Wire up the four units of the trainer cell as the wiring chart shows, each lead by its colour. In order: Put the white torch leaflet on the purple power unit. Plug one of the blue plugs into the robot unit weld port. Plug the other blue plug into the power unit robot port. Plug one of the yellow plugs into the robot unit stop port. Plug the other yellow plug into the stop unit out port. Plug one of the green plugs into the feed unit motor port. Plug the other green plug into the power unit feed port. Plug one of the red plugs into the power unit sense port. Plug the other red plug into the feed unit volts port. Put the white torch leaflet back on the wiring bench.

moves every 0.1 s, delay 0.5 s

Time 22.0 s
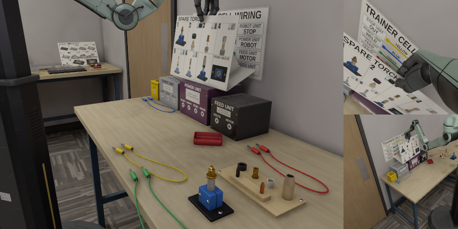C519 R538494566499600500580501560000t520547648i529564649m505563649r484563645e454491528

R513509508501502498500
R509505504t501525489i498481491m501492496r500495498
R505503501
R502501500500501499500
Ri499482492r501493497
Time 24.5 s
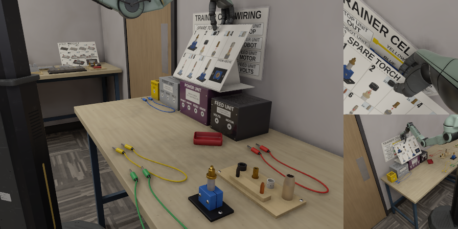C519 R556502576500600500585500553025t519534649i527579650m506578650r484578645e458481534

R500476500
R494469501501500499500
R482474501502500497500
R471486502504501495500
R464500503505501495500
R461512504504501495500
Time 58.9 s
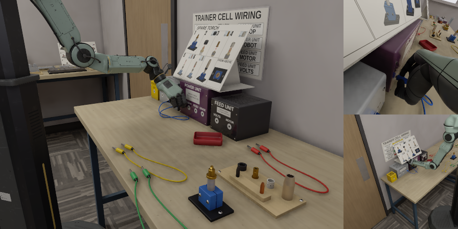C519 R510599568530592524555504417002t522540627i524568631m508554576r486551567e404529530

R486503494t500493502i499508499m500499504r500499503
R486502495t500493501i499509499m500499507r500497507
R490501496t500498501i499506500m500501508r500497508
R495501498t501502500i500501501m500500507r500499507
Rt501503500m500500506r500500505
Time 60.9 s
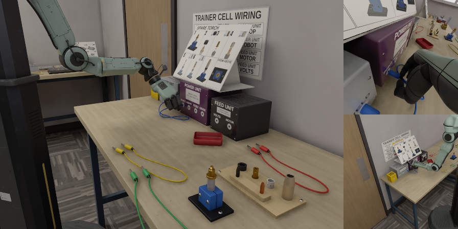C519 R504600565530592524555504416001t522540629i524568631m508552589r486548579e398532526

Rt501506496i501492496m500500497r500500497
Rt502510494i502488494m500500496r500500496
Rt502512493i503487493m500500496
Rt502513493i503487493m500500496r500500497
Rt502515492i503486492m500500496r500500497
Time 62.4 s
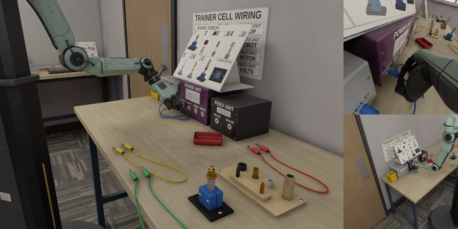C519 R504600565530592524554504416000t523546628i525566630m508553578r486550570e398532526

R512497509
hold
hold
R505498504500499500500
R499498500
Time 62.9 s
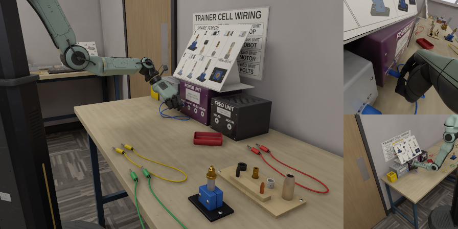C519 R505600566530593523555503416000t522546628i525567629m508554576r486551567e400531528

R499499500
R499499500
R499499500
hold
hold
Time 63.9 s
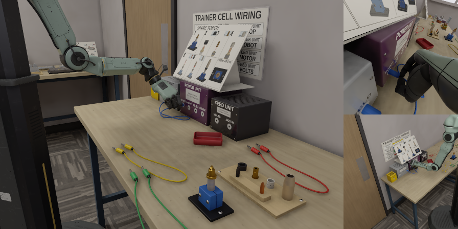C519 R505600566530593523555503416000t523547628i525567630m508554576r486551567e398531527

Rt500497500i499503501m500500505
R498499499t500498500i500502500
R493490493500499501500t500495500i499504500
R487481486501497502500t500492501i499507500
R486485475501492504500t500490502i499509502
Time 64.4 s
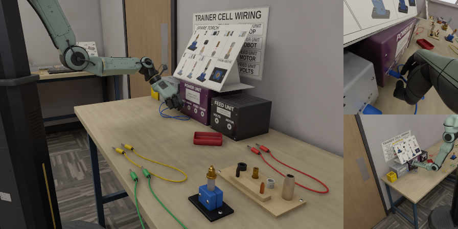C519 R505599566531592524556503417013t522534629i523579630m508552587r486549578e398531527

R487494465501486506500t498490507i498509507
R488498461501482506500t497489512i498509511
R488499461501482506500t498490515i498511516
R488500462501482506500t500494511i499507511
R487500461501482505500
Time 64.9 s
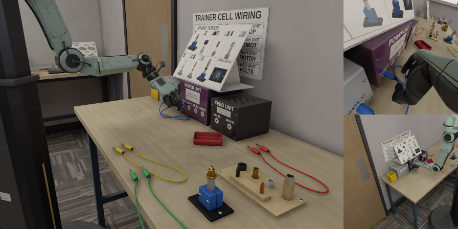C519 R501594562527593525559505419023t522527629i522586631m508552590r486549580e394533523

R486500461501483504500t500499502
R487500463501483504500t500500501
R487501462501482504500t500499500
R486501461501482504500t500499500
R486502461502482504500
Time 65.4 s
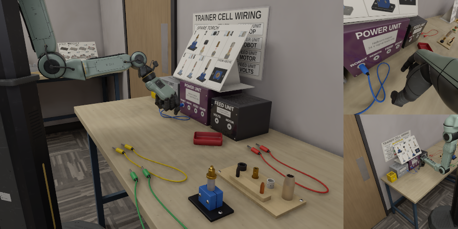C519 R494593541506594533581515443046t520512647i519601649m508552590r486549580e382536511

R486501461502481504500
R485501461501481503500
R485501461501481503500
R484501461502481503500
R484501461502482503500
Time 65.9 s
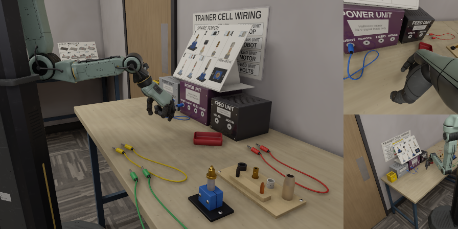C519 R485593519488593535594522474046t520511648i519601649m508552590r486549580e376537507

R484501462502482503500
R484501462502481502500
R483501461503481502500
R483501461503481503500
R483500461502481503500
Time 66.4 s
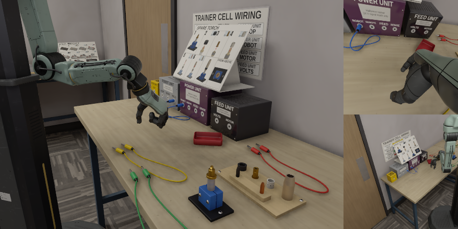C519 R475594495470590531595528513046t520511648i519601649m508552590r486549580e385536502

R482500462502481502500
R484500466502483502500
R487499472502486502500
R492499483501492501500
hold
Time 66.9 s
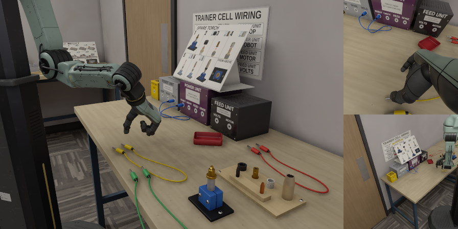C519 R466594473457588523583528547046t520511648i519601649m508552590r486549580e396532490

hold
hold
hold
hold
R501502504503499497500
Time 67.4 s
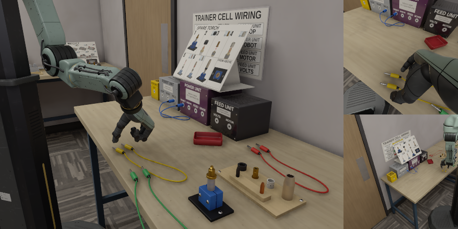C519 R460594460453586517572527564046t520511648i519601649m508552590r486549580e402529482

R503504509506499494500
R504505512508499491500
R505505513509499489500
R505505513509499489500
R505505513509499489500
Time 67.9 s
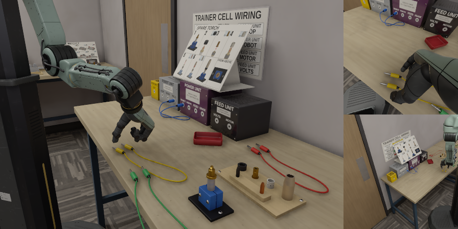C519 R460594461453586517572527564046t520511648i519601649m508552590r486549580e402529482

R504506512509499491500
R503506510507499493500
R502508506504500495500
R500511502501500498500
R501510501
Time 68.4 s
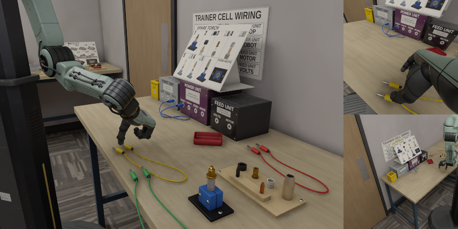C519 R463597469470590532572500569046t520511648i519601649m508552590r486549580e399530482

R503506503
R508503507500500500500
R512501511
R513500512
R512500512
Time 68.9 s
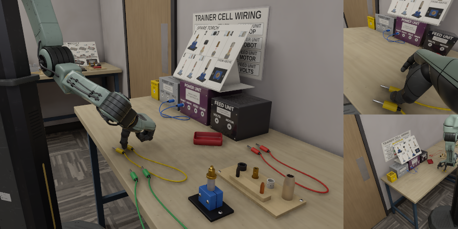C519 R465602472476589538571490569046t520511648i519601649m508552590r486549580e399530481

R508500507
hold
hold
R499500500
hold
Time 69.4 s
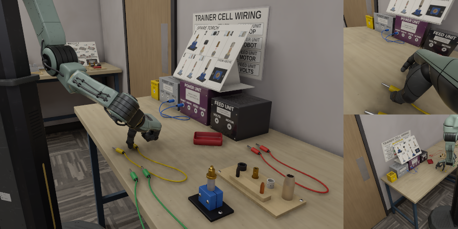C519 R470603477476589538571490569046t520511648i519601649m508552590r486549580e402529482

hold
R500500501
hold
hold
hold
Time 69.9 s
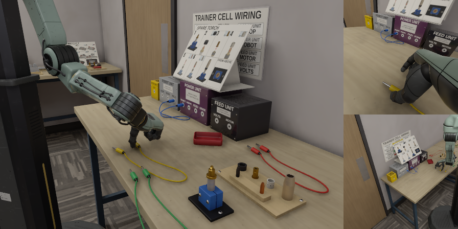C519 R471603478476589538571490569046t520511648i519601649m508552590r486549580e403529482

R499501499500501501500t500502496i500497494
R498502498499503501500t500505492i500495492
R497504497498505502500t500504492i501496491
R496505497498506503500t500503493i501496492
R495505497498506503500t501505491i501496492
R495506496498506503500t501506490i501496492
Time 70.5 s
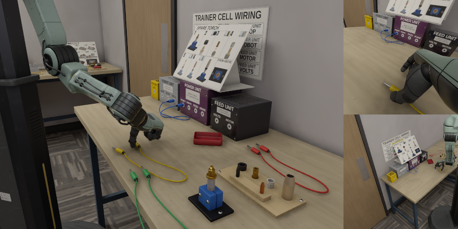C519 R471603479476589538572490569046t520511648i519601649m508552590r486549580e403529483

R495507496497507503500t501505492i501496495
R495506496497507503500t501504496i501496498
R496505496498506502500i501496499
R496505497498505502500t501502500i501495500
R497504498498504502500t500502500i500495500
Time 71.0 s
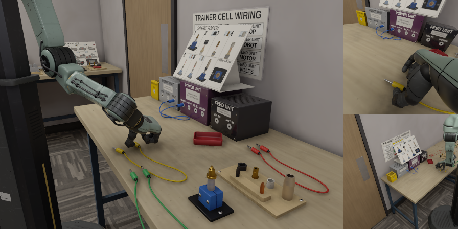C519 R469606477475589537579497561031t521521633i521591633m508552590r486549580e399530485

R498503498499503501500t500503500i500495500
R499502499t500505500i500495500
R499502500i501495500
Rt500504500i500495500
R499502500t500503499i500495500
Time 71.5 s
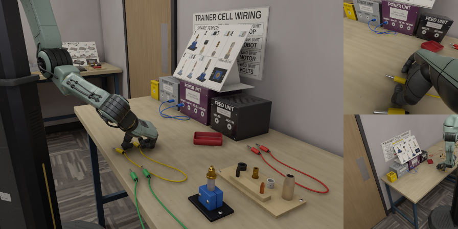C519 R467609475475590536585502552024t522525629i523585631m508552590r486549580e395532487

Rt500503500i500495501
R499503501t500503500i500496501
Rt500504500i500496500
Rt500504500i501495500
Rt500504500
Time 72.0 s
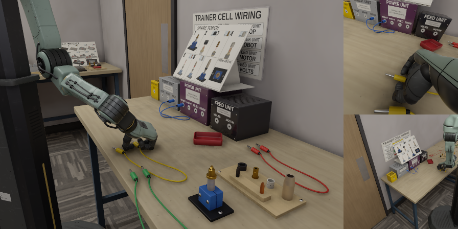C519 R466609474476590536586503551014t522531629i523577630m508552590r486549580e395532487

R499502501500500501500t500504500i501496501
Rt500499500i499500500
R499501501t500504498i500495498m500500498r500500499
R499494502t501511495i502490494m500499496r500500496
R500486504500501501500t502516493i503486492
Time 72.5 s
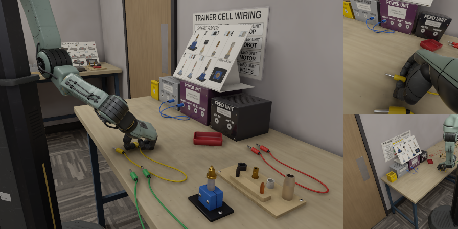C519 R466610474476590536586503551005t523537628i525570630m508552590r486549580e395532487

R501486510499504503500t501510495i502491495m500500496r500500496
R501491515499505504500t501509497i501492497m500500496r500500497
R500496512499503502500t501511496i500490496m500500496r500500497
R500498504t501513495i501488495m500500496r500501497
Rt502512495i502489495m500500496r500501497
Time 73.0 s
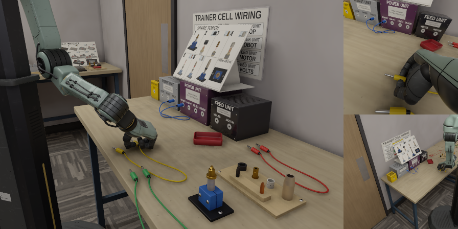C519 R466608475475590536586504550002t522539628i525568629m508552587r486549577e394532487

R500500499501500500500t502508497i501493497m500500496r500501497
Rt502507497i501494497r500501497
R500499502500501501500m500501498r500501497
R500495514499504503500r500501498
R501491528498509506500
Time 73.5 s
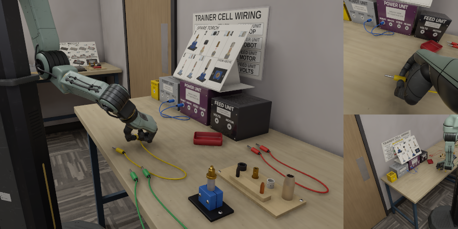C519 R466604480474590536589508546001t521539628i525567630m508552580r486549572e390534492

R501490540497512508500t502508496m500502499r500501500
R499491547496514509500t502510495i502491495
R498491550496515509500t502512494i502490494
R498491551496516508500t502513494i502488493
R498489550497515507500t502515493i502487493
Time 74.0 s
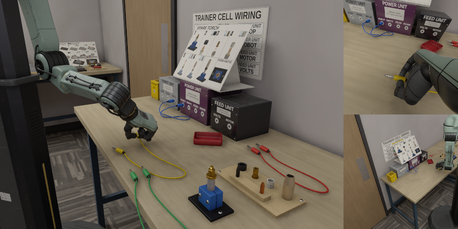C519 R467602486472588537591513539002t522539629i525567630m508553577r486551567e387535496

R497488549498515506500t502516492i503486492
R496488547498515504500
R495488545498514504500t503516492
R495489543498513503500
R495489542498513503500
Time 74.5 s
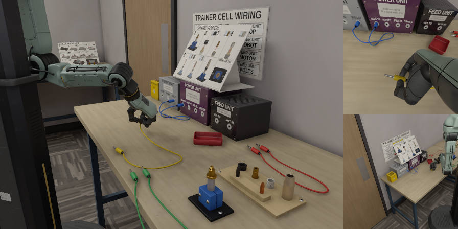C519 R465596513468587538595530511003t522539628i525567630m508554576r486552568e372537507

R495490542499514502500
R495492542499514501500
R495494542499513501500
R499497543499514501500
R504501544499515500500
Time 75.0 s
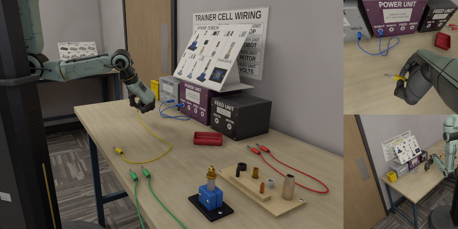C519 R463590538472587541591537483002t522539628i525567630m508554576r486552568e364537507

R507504545498516499500
R509508547498517498500
R510510548498517497500
R510511547498517497500
R510510546499518496500
